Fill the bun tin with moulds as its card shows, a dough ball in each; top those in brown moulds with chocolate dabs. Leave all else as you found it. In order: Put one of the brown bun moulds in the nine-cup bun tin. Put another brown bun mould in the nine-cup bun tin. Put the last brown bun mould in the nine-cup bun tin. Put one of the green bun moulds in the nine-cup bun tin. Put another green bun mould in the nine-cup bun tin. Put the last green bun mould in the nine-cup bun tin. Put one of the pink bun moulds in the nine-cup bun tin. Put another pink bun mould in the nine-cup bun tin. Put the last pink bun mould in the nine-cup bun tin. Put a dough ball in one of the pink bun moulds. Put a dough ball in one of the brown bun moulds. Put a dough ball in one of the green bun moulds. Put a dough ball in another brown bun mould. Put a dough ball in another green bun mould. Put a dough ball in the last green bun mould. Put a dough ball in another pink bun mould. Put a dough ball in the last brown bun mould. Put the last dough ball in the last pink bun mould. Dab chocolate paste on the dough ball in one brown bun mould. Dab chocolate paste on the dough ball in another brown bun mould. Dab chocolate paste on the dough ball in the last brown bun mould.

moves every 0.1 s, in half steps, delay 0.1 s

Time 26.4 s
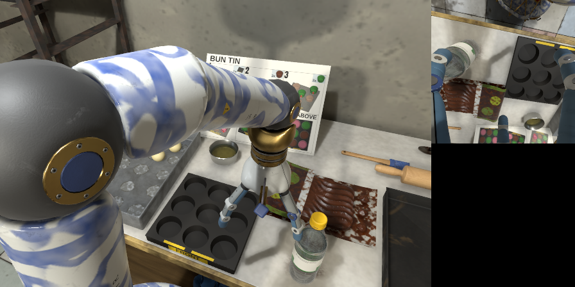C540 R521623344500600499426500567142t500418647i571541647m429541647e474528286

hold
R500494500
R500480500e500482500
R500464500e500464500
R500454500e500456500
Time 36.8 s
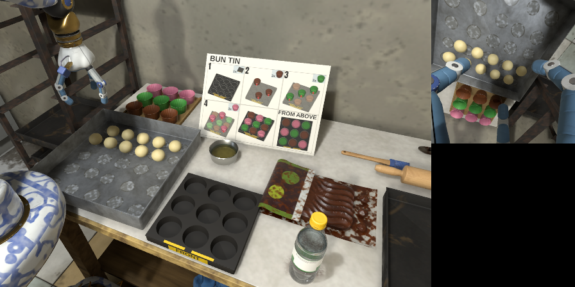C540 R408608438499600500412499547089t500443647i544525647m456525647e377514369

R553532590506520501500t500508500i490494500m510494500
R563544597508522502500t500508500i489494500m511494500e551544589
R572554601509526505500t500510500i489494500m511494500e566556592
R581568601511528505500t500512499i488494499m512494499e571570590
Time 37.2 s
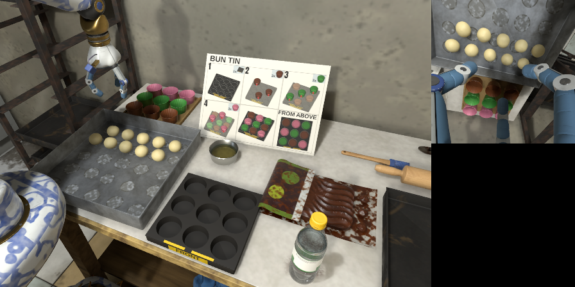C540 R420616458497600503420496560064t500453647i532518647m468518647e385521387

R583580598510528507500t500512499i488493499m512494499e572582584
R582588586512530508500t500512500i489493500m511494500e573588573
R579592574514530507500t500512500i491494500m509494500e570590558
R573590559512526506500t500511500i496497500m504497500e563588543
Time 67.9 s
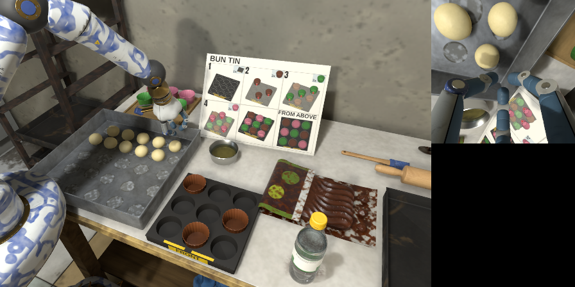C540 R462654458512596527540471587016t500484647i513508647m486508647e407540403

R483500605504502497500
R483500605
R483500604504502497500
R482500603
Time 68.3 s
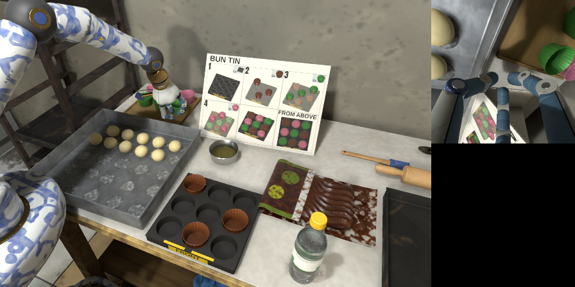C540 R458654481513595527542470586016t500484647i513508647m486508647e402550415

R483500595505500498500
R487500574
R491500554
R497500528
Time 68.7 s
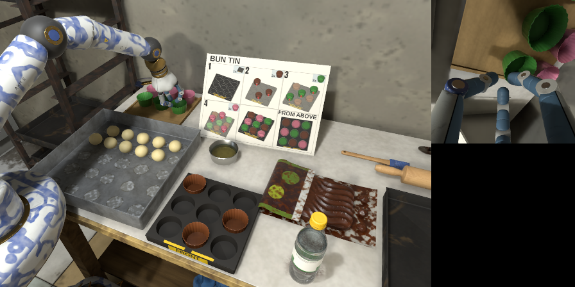C540 R455654501514595529542468585016t500484647i513508647m486508647e400563424

hold
hold
hold
hold
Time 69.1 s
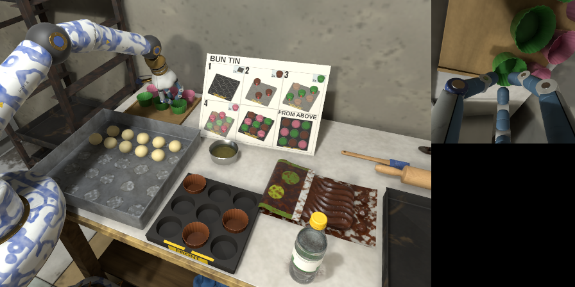C540 R454654505514595529542467585016t500484647i513508647m486508647e400566425

R501498498500502500500
R502512501
R504538506
R504550509
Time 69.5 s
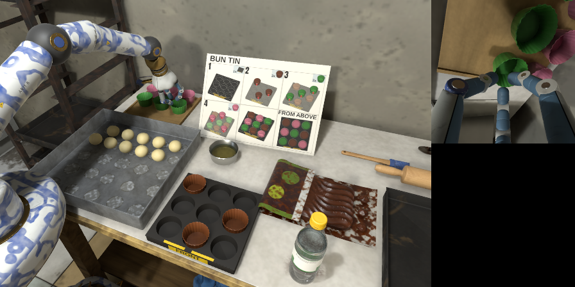C540 R454656505515595529542467584016t500484647i513508647m486508647e400567425

R504542509
R503526504
hold
hold
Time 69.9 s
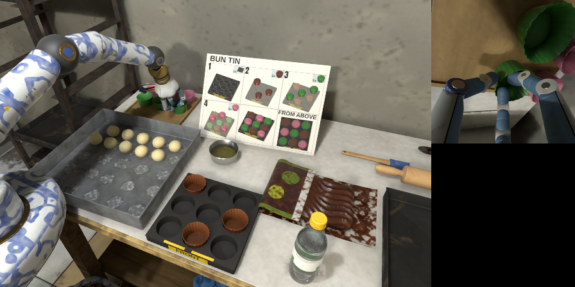C540 R455664506515595529542468585016t500484647i513508647m486508647e402574427

hold
hold
R500500500t500504500i498498500m502499500
R500502500t500506500i496497500m504497500
Rt500506500i496497500
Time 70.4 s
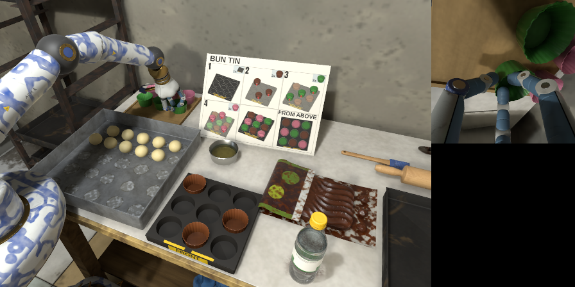C540 R455664506515595529542467584014t500485647i513507647m487508647e402574427

Rt500501500i495497500m505497500
Rt500500499i495497500m505497500
Ri495497500m505496500
Ri495497499m505496499
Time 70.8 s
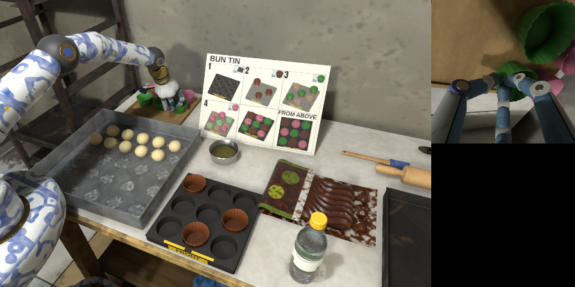C540 R455664506515595529542467584005t500487647i508505647m492505647e402574427

Rt500505498i496497497m504497497
Rt500509496i492495494m508495494
R500496500
R499476497t500508497
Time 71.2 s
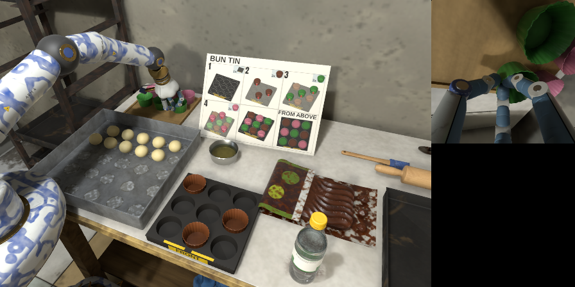C540 R455664506515595529542467584001t500488646i506503646m494504646e402574427

R499454493
R500440469500504500500i492495495e482442487
R502440443499508502500
R501460418497510501500
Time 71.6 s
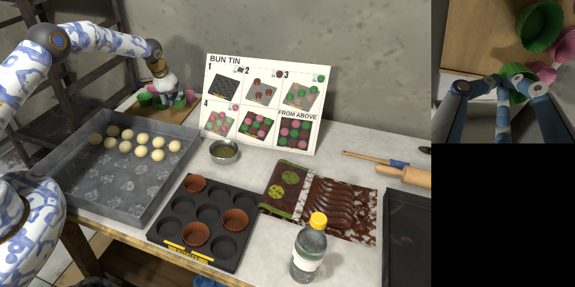C540 R455654502515594529544467583001t500489647i506504646m494504646e400566425

R505484402497514501500
R512496396496516503500
R519500395496516503500
R527500397495516502500
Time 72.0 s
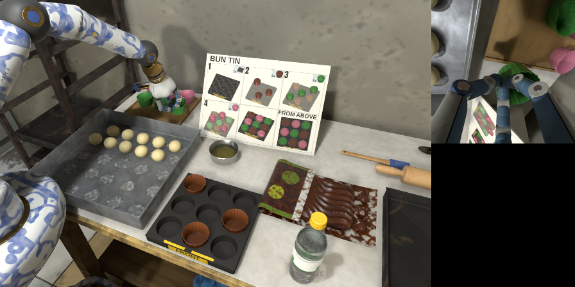C540 R457650481517595527553468579001t500489647i506504646m494504646e397549417

R534500398495516502500
R538500403496516503500
R544500404497516501500
R548500405497516501500
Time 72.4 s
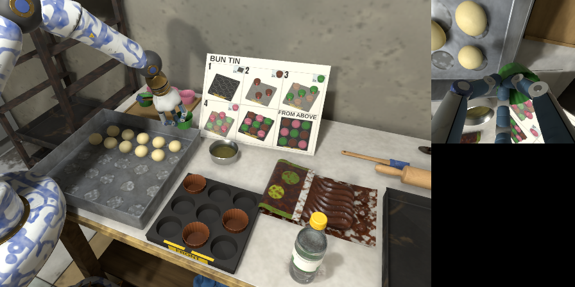C540 R465650459519595523562470572001t500489647i506504646m494504646e400541408

R551500407496516503500
R554500411496516503500e527494478
R556500412496516503500
R558500413497516501500
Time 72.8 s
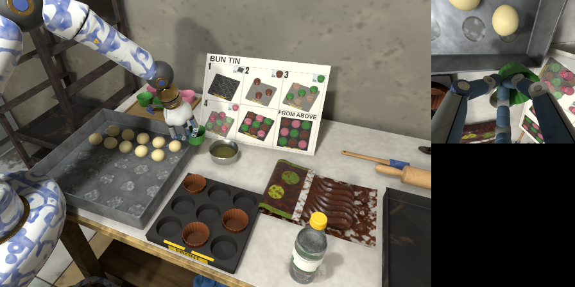C540 R476650439520596519571472565001t500489647i506504646m494504646e406538401

R559500411497516501500
R558500413499516502500
R558500413499516502500
R558498413497516501500
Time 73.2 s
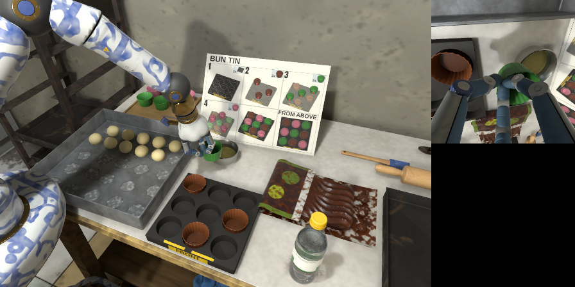C540 R489651420521597516579474556001t500489647i506504646m494504646e414538395

R558498413497516501500
R558500413499516502500
R555502413499516502500
R553514417497516501500
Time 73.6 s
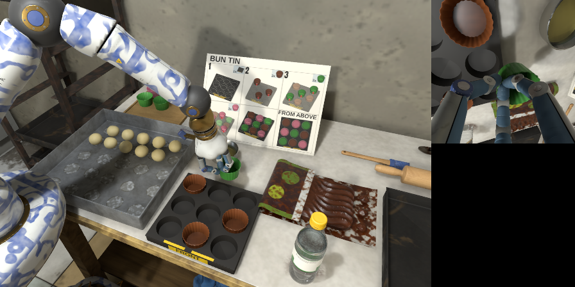C540 R501651400521597512585476546001t500489647i506504646m494504646e422540388

R549530426497514501500
R534546450499510502500e539540490
R516552477
R505546494
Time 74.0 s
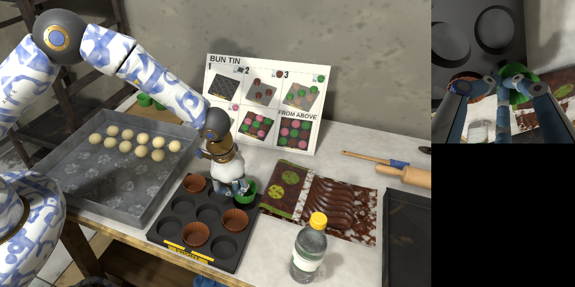C540 R510658387520598509589478539001t500489647i506504646m494504646e432547384

R501536498
R498520499
hold
R500500500
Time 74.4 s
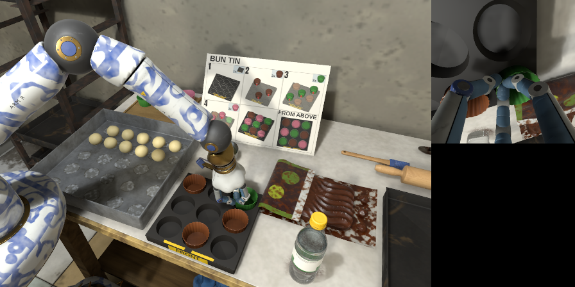C540 R511665386520597509589478539001t500489647i506504646m494504646e435552384

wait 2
Rt500504498i496497497m504498497
Rt500499499i503501499m497501499
Rt500496500i507504500m493504500
Rt500495500i507504501m493504501
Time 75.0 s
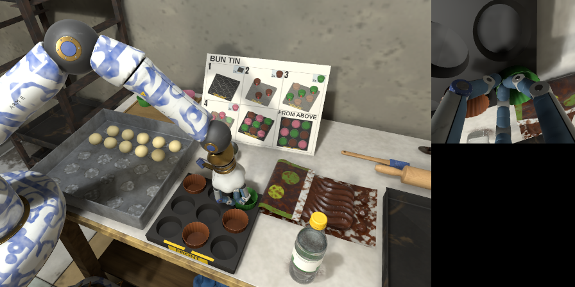C540 R511665386521597509589478539004t500488647i507505646m493505646e435552383

Rt500496500i506503501m493503501
Rt500498500m497501501
hold
Rt500501500
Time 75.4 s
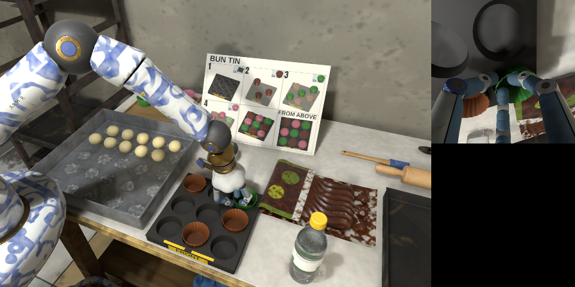C540 R511665386521597509589478539017t500483647i514508647m486508647e435552383

R498496499
R497490501
R494470499
R487452504
R471452530501496498500
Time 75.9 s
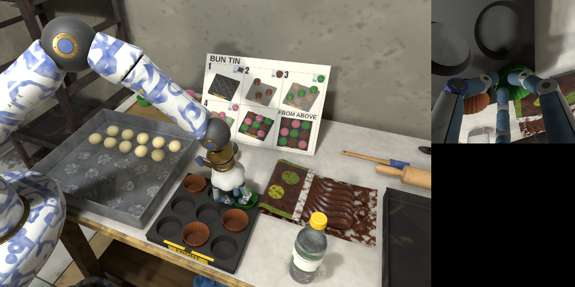C540 R510662386521597509589477539016t500484647i514508647m486508647e434550383

R456460561501492498500
R448476581500492500500
R445492591500492500500
R442500596501490498500
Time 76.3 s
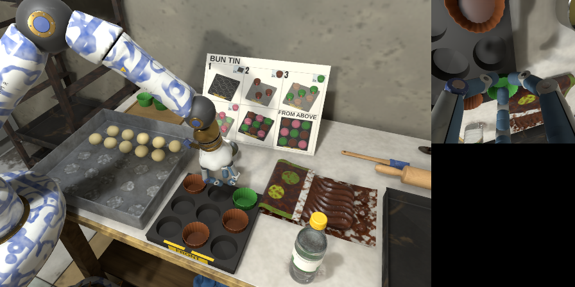C540 R502653397522597511587476543016t500484647i514508647m486508647e424542387

R442500596501490498500
R445500595501490498500
R445502595503490499500e458500544
R443500595503492499500e458504544
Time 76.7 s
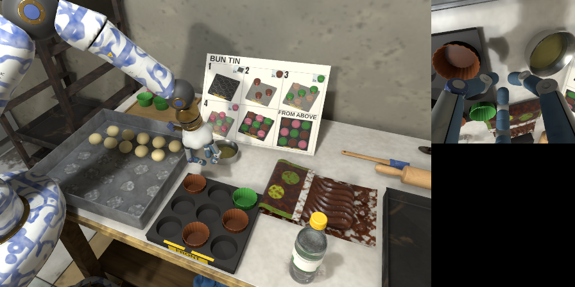C540 R489653419522597512583474549016t500484647i514508647m486508647e415540396

R443500595501492498500
R445500595501490498500
R445500595503490499500
R443500595503490499500
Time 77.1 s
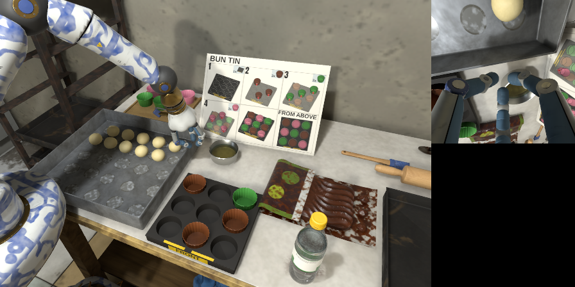C540 R477654439523596515580473554016t500484647i514508647m486508647e405541405

R444500593501490498500
R443500595501492498500
R442500596503490499500
R443500595503490499500
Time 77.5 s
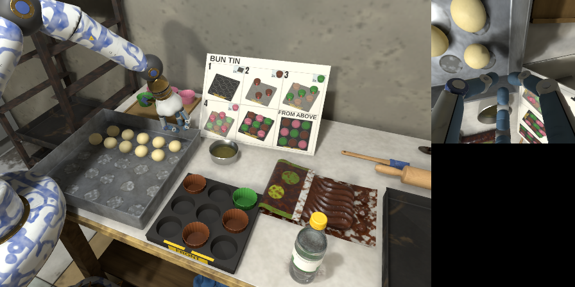C540 R465654460522596517575472559016t500484647i514508647m486508647e396544413

R446500594504490497500
R445500595504490497500
R443500595503490499500
R443500595503490499500
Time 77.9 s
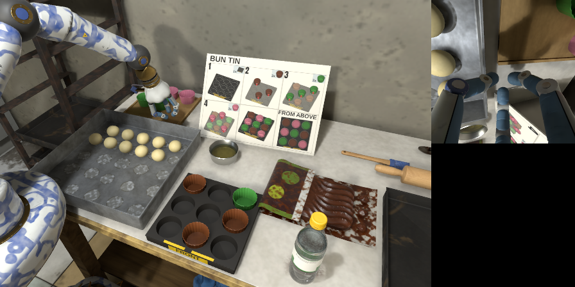C540 R452654481522595520571470564016t500484647i514508647m486508647e389551420

R444500593504492497500e468546533
R445500591504492497500e469552534
R448500586503490499500
R460500570503492499500
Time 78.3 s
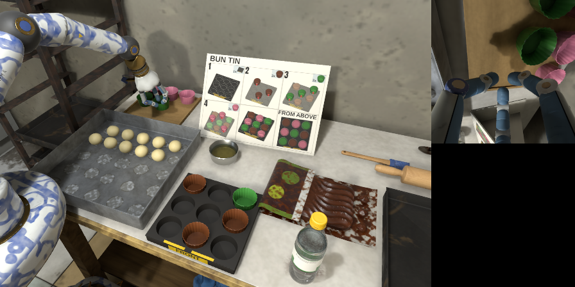C540 R440654502522595523566468568016t500484647i514508647m486508647e382561428

R473500549
R486500524503498499500
hold
R500498500
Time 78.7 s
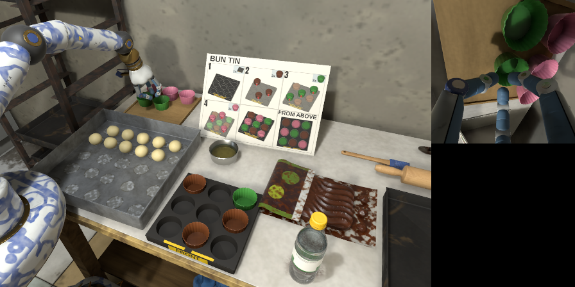C540 R433654513522595524563467571016t500484647i514508647m486508647e381569431

hold
R502504501
R505526503
R509546509
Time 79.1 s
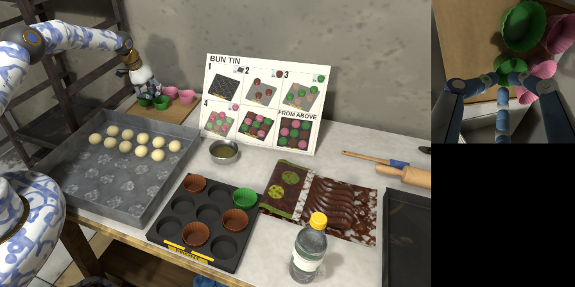C540 R433654513522594525563467570016t500484647i514508647m486508647e381569431

R509546509
R506534505
R502518501
hold
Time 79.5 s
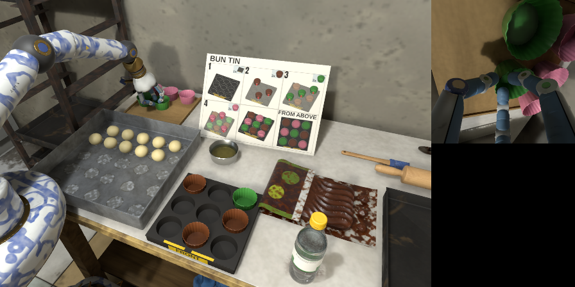C540 R435663515522595524563467570016t500484647i514508647m486508647e383576433

hold
hold
R500500500t500503500i498498500m503498500
R500502500t500505500i496497500m505497500
Rt500505500i496497500m505497500
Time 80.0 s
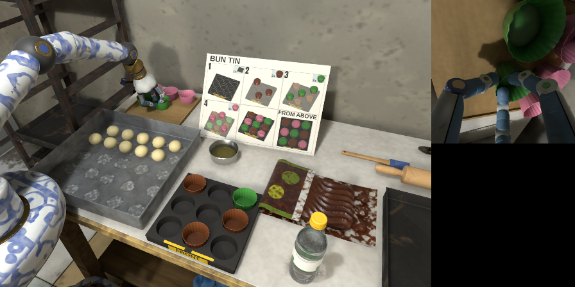C540 R435664515522594525563467570015t500485647i514508647m486508647e383576433

Rt500500499i495497500m505497500
Rt500499500i495497500m506497500
Ri495497499m506496499
Ri495497499
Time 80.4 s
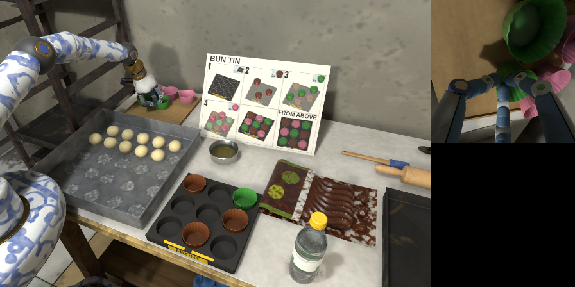C540 R435664515522594525563467570006t500487647i509505647m492505648e383576433

Rt500504498i496497497m505497496
Rt500507496i492495494m508495494
R500496500m509495494
R501476498t500507497i492496495
